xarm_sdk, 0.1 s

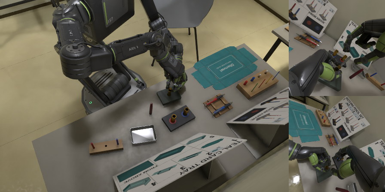R 483 -80 886, 0 0 -100, 97 26 0, 30, tips 15 24 124, 24 70 125, 6 70 125, -10 40 66, -21 39 59. L 484 -77 808, 1 -95 -31, -100 0 0, 6, tips 15 -31 124, 15 -62 125, 6 -43 74, -10 -40 66, -21 -39 59. Base. Camera 714 -633 1640, -31 45 -84, 80 60 3
right.set_servo_cartesian([483.1, -80.0, 885.9, 179.8, 0.1, 105.2])
right.set_gripper_position(269)
right.move_thumb(15.1, 24.2, 124.2)
right.move_index(24.0, 69.7, 125.5)
right.move_middle(5.8, 69.6, 125.4)
right.move_ring(-9.9, 40.2, 65.8)
right.move_little(-21.1, 39.3, 59.3)
left.set_servo_cartesian([483.6, -77.4, 808.3, -179.1, -71.7, -90.6])
left.set_gripper_position(56)
left.move_thumb(14.8, -31.1, 124.1)
left.move_index(15.4, -61.9, 125.0)
left.move_middle(6.3, -43.1, 73.8)
left.move_ring(-10.1, -40.4, 65.8)
left.move_little(-21.4, -39.2, 59.2)
base.move(0.0, 0.0, 0.0)

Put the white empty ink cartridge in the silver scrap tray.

right.set_servo_cartesian([482.7, -80.0, 873.8, 179.8, 0.1, 105.3])
right.move_thumb(15.3, 24.3, 124.2)
right.move_middle(5.8, 69.7, 125.3)
right.move_ring(-9.9, 40.1, 65.8)
right.move_little(-20.9, 39.3, 59.3)
left.set_servo_cartesian([483.5, -77.4, 808.3, -179.1, -71.7, -90.6])
left.set_gripper_position(61)
left.move_thumb(14.6, -30.9, 124.2)
left.move_index(15.2, -61.6, 124.9)
left.move_middle(6.2, -43.6, 73.4)
left.move_ring(-10.1, -40.0, 65.4)
left.move_little(-21.3, -39.4, 58.6)
